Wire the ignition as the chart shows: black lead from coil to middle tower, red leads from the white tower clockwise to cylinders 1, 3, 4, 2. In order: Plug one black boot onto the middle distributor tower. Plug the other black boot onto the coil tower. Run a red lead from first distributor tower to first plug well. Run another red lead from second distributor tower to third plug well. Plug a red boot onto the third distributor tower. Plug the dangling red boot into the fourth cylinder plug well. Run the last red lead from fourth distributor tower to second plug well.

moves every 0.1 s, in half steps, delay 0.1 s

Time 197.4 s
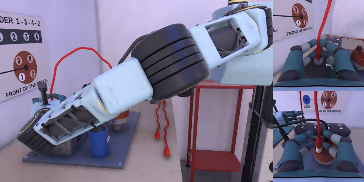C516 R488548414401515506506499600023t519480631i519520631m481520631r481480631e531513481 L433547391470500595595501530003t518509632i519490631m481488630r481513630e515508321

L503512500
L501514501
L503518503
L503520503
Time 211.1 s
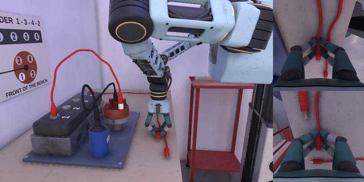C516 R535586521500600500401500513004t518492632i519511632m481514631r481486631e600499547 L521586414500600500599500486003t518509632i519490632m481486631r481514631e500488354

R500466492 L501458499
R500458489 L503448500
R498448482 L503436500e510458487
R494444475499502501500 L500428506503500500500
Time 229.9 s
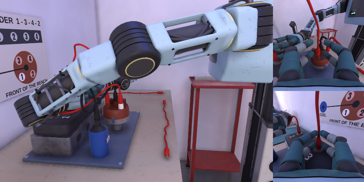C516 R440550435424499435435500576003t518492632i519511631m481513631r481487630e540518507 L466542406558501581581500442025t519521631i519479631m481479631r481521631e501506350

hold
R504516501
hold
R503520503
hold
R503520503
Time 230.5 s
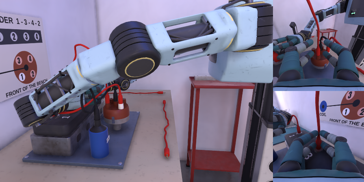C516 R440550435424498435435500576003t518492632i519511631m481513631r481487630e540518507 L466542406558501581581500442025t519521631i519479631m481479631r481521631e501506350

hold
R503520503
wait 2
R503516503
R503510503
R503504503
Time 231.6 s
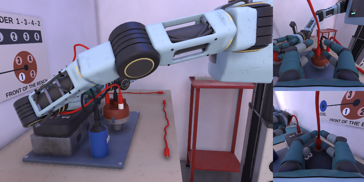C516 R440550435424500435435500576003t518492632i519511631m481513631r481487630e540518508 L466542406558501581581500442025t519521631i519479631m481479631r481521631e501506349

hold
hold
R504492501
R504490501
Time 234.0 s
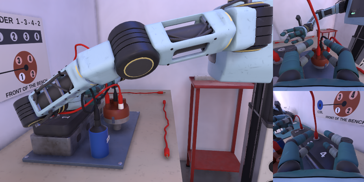C516 R454545451424511436437505577026t518479631i519521630m481521631r481479631e553514527 L466542407558501581581500442025t519521631i519479631m481479631r481521631e501505349

R576506608514510452500e594482570
R579510608515510453500
R580512609515514453500
R580514609515516453500
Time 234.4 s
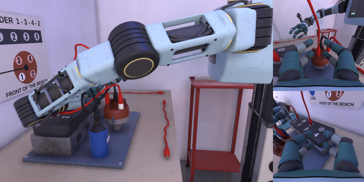C516 R465547469426534442443515581026t518479631i519521630m481521631r481479631e568509538 L466542407558501581581500442025t519521631i519479631m481479631r481521631e501506349

R582516608515516453500
R582518608516518455500
R585520605518518453500
R585520605518520453500
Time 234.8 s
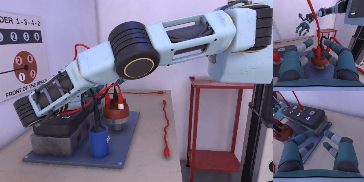C516 R477550486432555452455520587026t518479631i519521630m481521631r481479631e581504544 L466542407558501581581500442025t519521631i519479631m481479631r481521631e501506349

R586518604518520453500
R586518604516520455500
R589516601516520455500
R590516602518522456500
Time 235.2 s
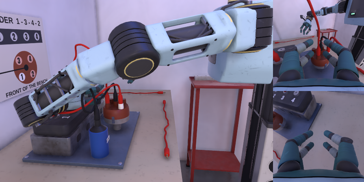C516 R491554502443574464470521593026t518479631i519521630m481521631r481479631e592500546 L466542407558501581581500442025t519521631i519479631m481479631r481521631e501506349

R592516601519522455500
R590516602519522455500
R589516601519522455500
R590516602518522456500
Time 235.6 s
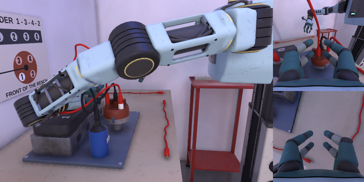C516 R506557520460589479487517598026t518479631i519521630m481521631r481479631e603498547 L466542407558501581581500442025t519521631i519479631m481479631r481521631e501506349

R592518601518522456500
R594516601518524456500
R597514598518524456500
R594512595518524456500
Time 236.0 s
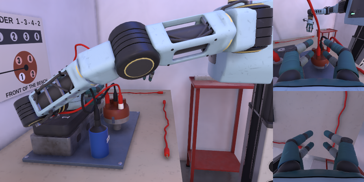C516 R519560533477597489500511599026t518479631i519521630m481521631r481479631e607497546 L466542407558501581581500442025t519521631i519479631m481479631r481521631e501506349

R586520584517520460500
R571532570514516466500
R549550548510512476500
R527562524
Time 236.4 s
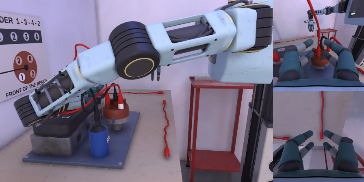C516 R532563546496600498511503599026t518479631i519521630m481521631r481479631e610497546 L466542407558501581581500442025t519521631i519479631m481479631r481521631e501506349

R511556508
R504544501
hold
R501512499
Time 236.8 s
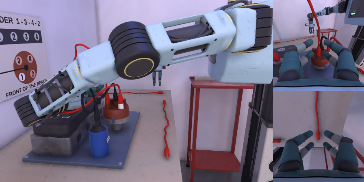C516 R534572548500600499514501599026t518479631i519521630m481521631r481479631e609498546 L466542407558501581581500442025t519521631i519479631m481479631r481521631e501506349

hold
R501500499
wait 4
R500498497
hold
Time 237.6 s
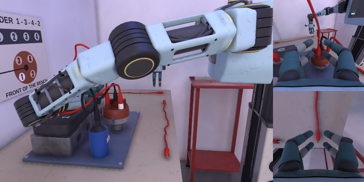C516 R534573548500600500514500599026t518479631i519521630m481521631r481479631e608498546 L466542407558501581581500442025t519521631i519479631m481479631r481521631e501506349

hold
R500506497
R501514496
R503532494
R503546494
R503558494
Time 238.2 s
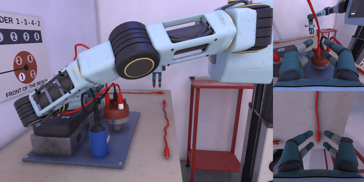C516 R534575548500600500514500599026t518479631i519521630m481521631r481479631e608498546 L466542407558501581581500442025t519521631i519479631m481479631r481521631e501506349

R503560497
R503550497
R501536499
R503520497
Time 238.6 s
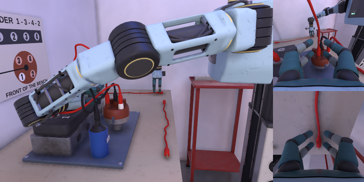C516 R534584548500600500514500599026t518479631i519521630m481521631r481479631e605500546 L466542407558501581581500442025t519521631i519479631m481479631r481521631e501506349

hold
R501502499
hold
hold
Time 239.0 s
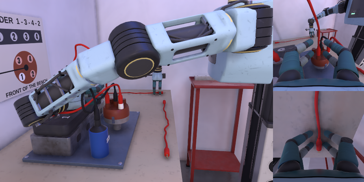C516 R534586548500600500514500599026t518479631i519521630m481521631r481479631e605501546 L466542407558501581581500442025t519521631i519479631m481479631r481521631e501506349

Rt500504500i500496500m500496500r500504500
hold
Rt500504500m500496500r500504500
Rt500504500i500497500m500496500r500504500
Rt500504500i500497500m500496500r500504500
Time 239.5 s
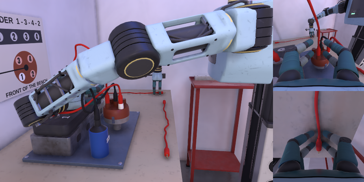C516 R534586548500600500514500599018t518484631i519517630m481517631r481483631e605501546 L466542407558501581581500442025t519521631i519479631m481479631r481521631e501506349

Rt500504500i500497500m500496500r500504500
Rt500504500i500497500m500501500r500499500
Rt500504500i500497501
Rt500504500i500497501m500501500r500499500
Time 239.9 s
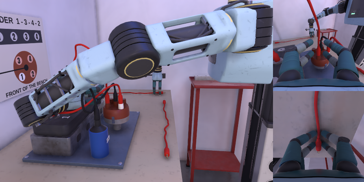C516 R534586548500600500514500599010t518488631i519514630m481516631r481484631e605501546 L466542407558501581581500442025t519521631i519479631m481479631r481521631e501506349

Rt500505500i500496500
Rt500505500i500495500
Rt500505500i500495500
Rt500506500i500494500
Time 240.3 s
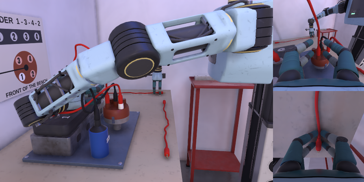C516 R534586548500600500514500599004t518492632i519513632m481517631r481484631e605501546 L466542407558501581581500442025t519521631i519479631m481479631r481521631e501506349

Rt500503499i500493499
R501502499t500506497i500491496m500493498r500506498
Rt500511495i500484493m500486496r500513496
Rt500515493i500479490m500482493r500517493
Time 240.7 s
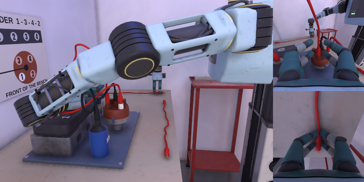C516 R534586548500600500514500599004t518492632i519512632m481515631r481485631e605501546 L466542407558501581581500442025t519521631i519479631m481479631r481521631e501506349

hold
Rt500514493
R501498499
R501492499
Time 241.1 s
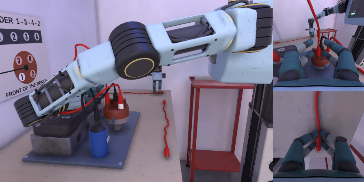C516 R534586548500600500514500599004t518493632i519512632m481514631r481486630e605501546 L466542407558501581581500442025t519521631i519479631m481479631r481521631e501506349

R501478499
R500460500
R501438499
R500420494500498503500
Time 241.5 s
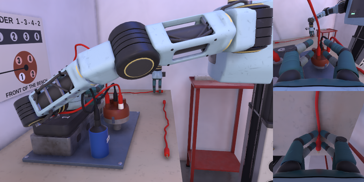C516 R534581548500600500514500599004t518492632i519512632m481514631r481486630e606500546 L466542407558501581581500442025t519521631i519479631m481479631r481521631e501506349

R494410480496496510500
R481412456493490521500
R471416435489486534500
R464416420488482541500
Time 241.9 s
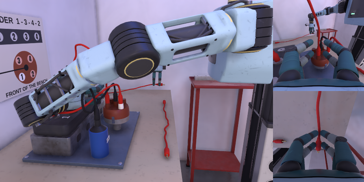C516 R532570544493600498511503599004t518492632i519512632m481514631r481486630e610498546 L466542407558501581581500442025t519521631i519479631m481479631r481521631e501506349

R462414416486482545500
R461412414485482547500
R461412414484482548500
R462414413484482548500
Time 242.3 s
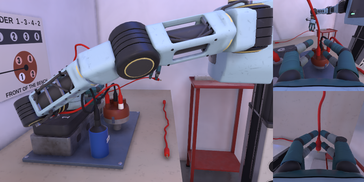C516 R526557532471595490500510599004t518492632i519512632m481514631r481486630e617495544 L466542407558501581581500442025t519521631i519479631m481479631r481521631e501506349

R461418411484482548500
R459420410485482550500
R457426407485482550500
R452430403484480548500
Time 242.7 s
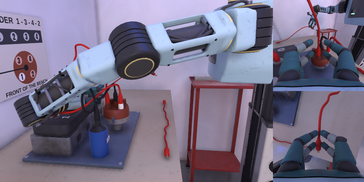C516 R519544518450584480487516598004t518492632i519512632m481514631r481486630e622494543 L466542407558501581581500442025t519521631i519479631m481479631r481521631e501506349

R449438397484478548500
R445446393484478545500
R441458389485476544500
R438472386483476543500
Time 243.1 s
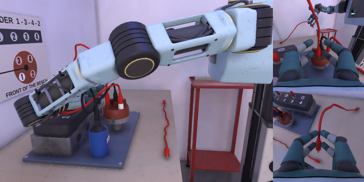C516 R509533501433566466471518594004t518492632i519512632m481514631r481486630e619494544 L466542407558501581581500442025t519521631i519479631m481479631r481521631e501506349

R439484385483474543500
R439492385482472541500
R441496386481470540500
R445500387479468538500e400526508
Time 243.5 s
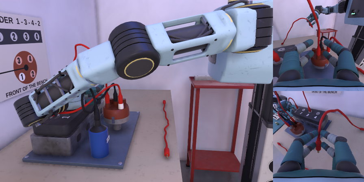C516 R499531483427547451454518587004t518492632i519512632m481513631r481486630e607498546 L466542407558501581581500442025t519521631i519479631m481479631r481521631e501506349

R449506389481464537500
R454510393482462536500
R454514399485462533500
R454514404483462531500
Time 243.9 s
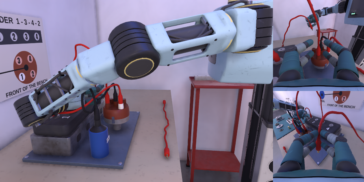C516 R492531468431531435436516576004t518492632i519512632m481513631r481486630e595501547 L466542407558501581581500442025t519521631i519479631m481479631r481521631e501506349

R455512411482462530500
R458508420481460529500
R461504425482458527500
R464504431485456524500e433620414
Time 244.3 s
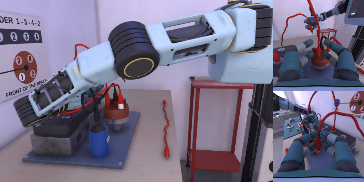C516 R484533453445514418418510556004t518492632i519512632m481513631r481486630e580523538 L466542407558501581581500442025t519521631i519479631m481479631r481521631e501506349

R467502434486454523500
R471502438489452520500e423578405
R472506437489458517500
R474510432493466513500
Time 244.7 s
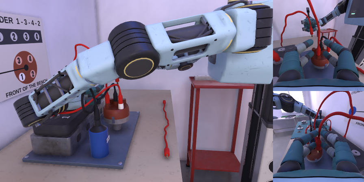C516 R480534443466503406406503534003t518492632i519512632m481513631r481486630e569537525 L466542407558501581581500442025t519521631i519479631m481479631r481521631e501506349

R477522432496476510500e438530420
R481532442
R487536456e475526445
R493532470
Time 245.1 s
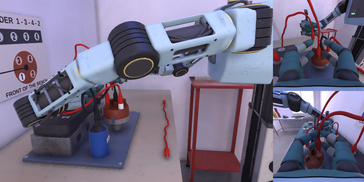C516 R476537434477500403403500523003t518492632i519512632m481513631r481486630e562540516 L466542406558501581581500442025t519521631i519479631m481479631r481521631e501506349

R497522483
hold
hold
hold
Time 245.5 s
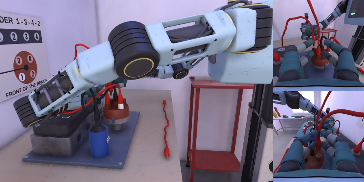C516 R475541431477500403403500523003t518492632i519512632m481513631r481486630e561543511 L466542406558501581581500442025t519521631i519479631m481479631r481521631e501506349

hold
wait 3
R503498503
hold
hold
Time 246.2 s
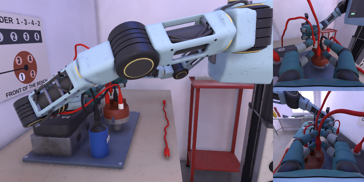C516 R475541431476500403403500524003t518492632i519512632m481513631r481486630e561543511 L466542406558501581581500442025t519521631i519479631m481479631r481521631e501506349

hold
hold
R504500501500504500500
R506500500500508500500
R507502501501516501500
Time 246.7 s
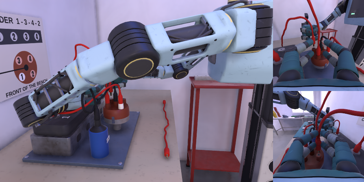C516 R475541432476500403403500524003t518492632i519512632m481513631r481486630e562543512 L466542406558501581581500442025t519521631i519479631m481479631r481521631e501506349

R507504501501520501500
R507506501501522501500
R506504500501518501500
R504502501
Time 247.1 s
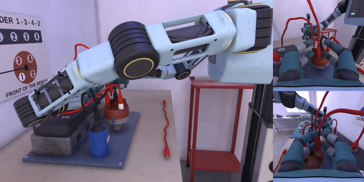C516 R476542432466501406406499534003t518492632i519512632m481513631r481486630e566545514 L466542406558501581581500442025t519521631i519479631m481479631r481521631e501506349

hold
hold
hold
hold
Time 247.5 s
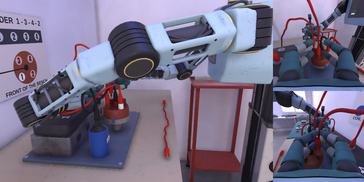C516 R476542432463501407407499537003t518492632i519512632m481513631r481486630e567545514 L466542406558501581581500442025t519521631i519479631m481479631r481521631e501506349

hold
R500502500
R500504500
R500506500500502500500
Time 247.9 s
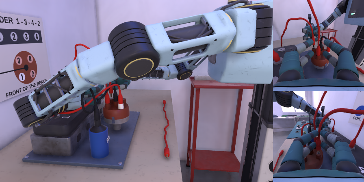C516 R476542432463501407407499537003t518492632i519512632m481513631r481486630e566545514 L466542407558501581581500442025t519521631i519479631m481479631r481521631e501506349

hold
R503506500
R503508500
R503510500
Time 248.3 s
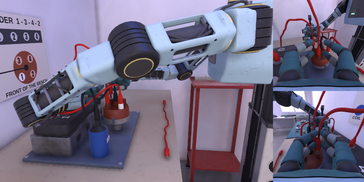C516 R476543432462501407407499538003t518492632i519512632m481513631r481486630e567545514 L466542407558501581581500442025t519521631i519479631m481479631r481521631e501506349

R501510501
hold
R501504501
hold
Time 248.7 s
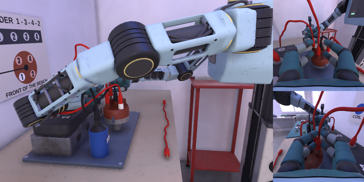C516 R476545432462501407407499538003t518492632i519512632m481513631r481486630e567546513 L466542406558501581581500442025t519521631i519479631m481479631r481521631e501506349

hold
hold
R503502500t500520489i500472484m500477488r500524488
R504506501t500525485i500464477m500469481r500531482
R504512501i500464476r500532481e504510487
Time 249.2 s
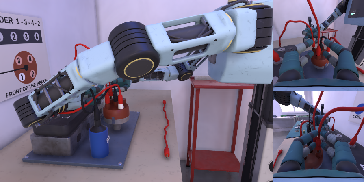C516 R476545432462501407407499538003t518493632i519512632m481512630r481487630e567546513 L466542406558501581581500442025t519521631i519479631m481479631r481521631e501506349

R503514503i500465477r500530482
R501518501t500526484i500464476m500469481r500531481e504516479
R500520500
R500522500e505520472
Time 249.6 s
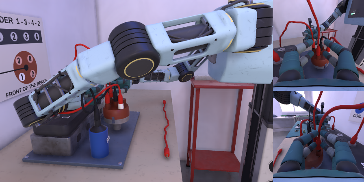C516 R476547432462500407407499538003t518493632i519511632m481512630r481488630e568548511 L466542406558501581581500442025t519521631i519479631m481479631r481521631e501506349

R500524500t500525485i500465477m500470482r500530482
R500526500t500521488i500470482m500475486r500525486e507520473
R500524500t500519490i500473486m500479489r500521490
Ri500473485r500522489
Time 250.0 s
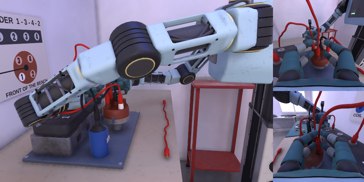C516 R476548432462500407407499538003t518493632i519512632m481512630r481487630e569550508 L466542407558501581581500442025t519521631i519479631m481479631r481521631e501506349

Rt500515493i500478490m500484493r500516493
Rt500511495i500485493m500491496r500510496 L500500500
Rt500509496i500488495m500494497r500506497
hold
